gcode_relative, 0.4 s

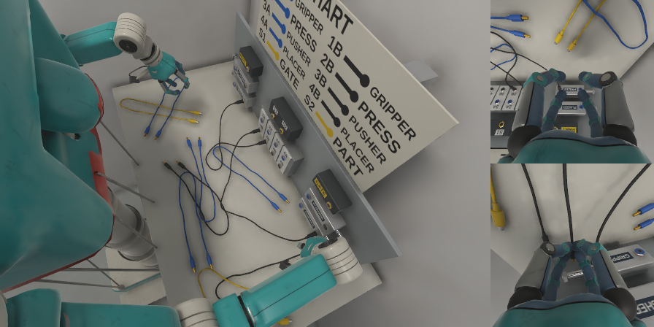R 496 -331 65, 16 16 -97, 79 57 23, 8, tips 0 -7 122, 8 0 123, 0 14 124, -12 0 125. L 332 279 162, 43 -1 -90, -64 70 -31, 31, tips 0 22 123, 22 0 123, 0 -22 123, -22 0 123. Base. Camera 237 -331 764, 26 40 -88, 91 -40 9

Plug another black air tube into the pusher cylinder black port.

T1 G91 G1 X-22.9 Y22.5 Z76.5 A-5.9 B1.4 C2.5 S0.0
T1 M100 (thumb) 0.0 3.1 -3.0
T1 M100 (index) -4.2 0.0 -4.1
T1 M100 (middle) 0.0 -4.1 -4.0
T1 M100 (ring) 5.1 0.0 -4.8
T2 G91 G1 X0.0 Y0.0 Z0.0 A0.0 B0.0 C0.0 S31.2
